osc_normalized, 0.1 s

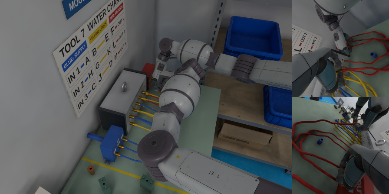R 767 -417 41, 26 0 -96, -23 97 -7, 0, tips 26 45 132, 27 69 135, 9 54 82. L 659 -277 149, 23 39 -89, -87 50 -1, 0, tips 26 -42 134, 32 -71 135, 9 -56 79. Base. Camera 299 428 961, 37 -58 -73, -85 -53 0

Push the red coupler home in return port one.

[0.027, 0.001, 0.002, 0.000, 0.000, 0.000, 1.00, -0.004, 0.007, -0.001, -0.005, -0.006, -0.001, 0.000, 0.006, -0.002, 0.000, 0.000, 0.000, 0.000, 0.000, 0.000, 1.00, 0.000, 0.000, 0.000, 0.000, 0.000, 0.000, 0.000, 0.000, 0.000, 0.000, 0.000, 0.000]
